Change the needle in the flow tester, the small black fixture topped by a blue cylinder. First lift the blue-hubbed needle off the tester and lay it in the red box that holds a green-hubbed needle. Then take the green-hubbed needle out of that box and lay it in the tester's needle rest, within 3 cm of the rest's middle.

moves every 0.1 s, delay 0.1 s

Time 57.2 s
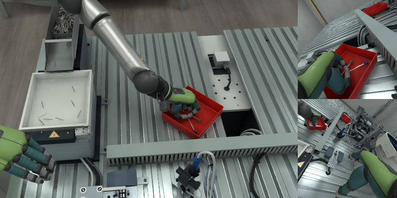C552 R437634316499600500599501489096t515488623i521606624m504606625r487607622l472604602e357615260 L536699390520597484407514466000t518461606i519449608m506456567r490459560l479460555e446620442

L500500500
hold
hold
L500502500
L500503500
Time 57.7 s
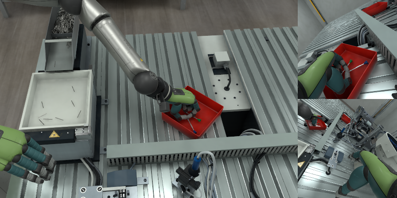C552 R437634316499600500599501489096t515488623i521606624m504606625r487607622l472604602e357615260 L536699390521596484407514466000t518461606i519449608m506456567r490459560l479460555e446620442

L500504499
L500504500
L500504500
L500500500
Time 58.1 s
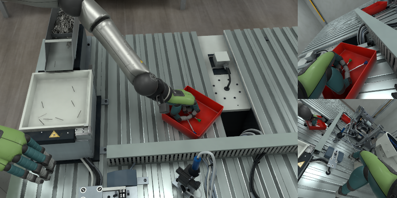C552 R437634316499600500599501489096t515488623i521606624m504606625r487607622l472604602e357615260 L536700390521596483407514466000t518461605i519449607m506456567r490459560l479460555e446621441

hold
hold
hold
hold
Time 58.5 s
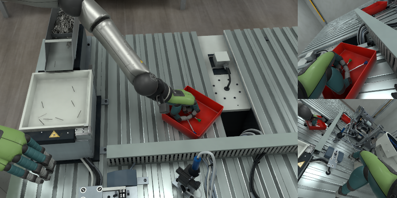C552 R437634316499600500599501489096t515488623i521606624m504606625r487607622l472604602e357615260 L536700390521596484407514466000t518461605i519449608m506456567r490459560l479460555e446621441

hold
L500499501500501500500i500501500
L500498501t500499500i500501500
Lt500501500i500499500
